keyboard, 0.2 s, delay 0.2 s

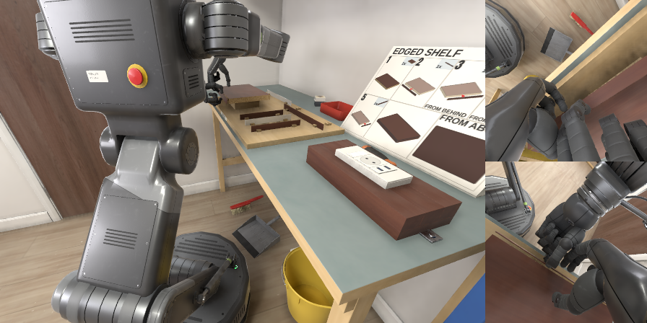R -101 190 1068, 32 94 10, -91 33 -27, 43, tips 15 18 124, 24 76 125, 6 76 125, -10 41 66, -22 39 60. L -97 228 1032, 95 24 21, 24 -97 5, 9, tips 18 -30 107, 19 -62 109, 7 -45 63, -10 -42 56, -22 -42 51. Base. Camera 1147, -1 49 87, 100 3 0

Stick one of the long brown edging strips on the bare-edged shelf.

R> d3 f5 w1 L> x9 middle 0 0 1 ring 0 1 1 little 0 0 1
